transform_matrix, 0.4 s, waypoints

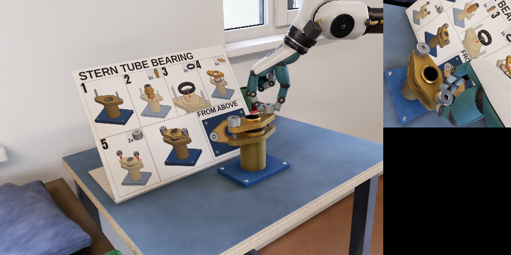R 390 -364 148, 0 1 -100, 100 6 0, 20, tips 14 29 124, 23 63 125, 7 64 125, -10 43 56, -22 42 51. Base. Camera 291 392 383, 34 -88 -34, -94 -33 -9
matrix: -0.059 0.998 -0.002 0.390 0.998 0.059 0.011 -0.364 0.011 -0.001 -1.000 0.148; gripper: 0.020; thumb: 0.014 0.029 0.124; index: 0.023 0.063 0.125; middle: 0.007 0.064 0.125; ring: -0.010 0.043 0.056; little: -0.022 0.042 0.051
base: 0.000 0.000 0.000

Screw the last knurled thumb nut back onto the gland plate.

matrix: 0.252 0.968 -0.003 0.390 0.968 -0.252 0.006 -0.364 0.005 -0.004 -1.000 0.147; gripper: 0.006; thumb: 0.016 0.046 0.119; index: 0.022 0.057 0.123; middle: 0.006 0.055 0.122; ring: -0.010 0.044 0.056; little: -0.021 0.042 0.051
